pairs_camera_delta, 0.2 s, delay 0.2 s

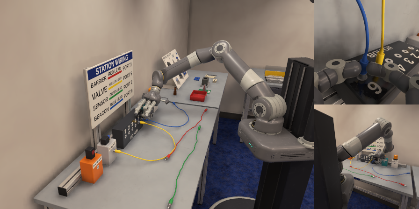R -69 85 1427, -31 90 -30, -17 -37 -91, 6, tips 0 -20 159, 30 94 177, 0 9 161, -30 96 176. Base. Camera 699, 1 -92 -39

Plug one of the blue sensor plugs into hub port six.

position x=+0 y=+0 z=+0 rotation rx=+0.0 ry=-0.1 rz=+0.0 grip=+24 thumb thumb_x=+0 thumb_y=-11 thumb_z=+0 index index_x=+0 index_y=+19 index_z=-10 middle middle_x=+0 middle_y=+15 middle_z=-1 ring ring_x=+0 ring_y=+18 ring_z=-10 | base forward=+0 left=+0 turn_left=+0.0
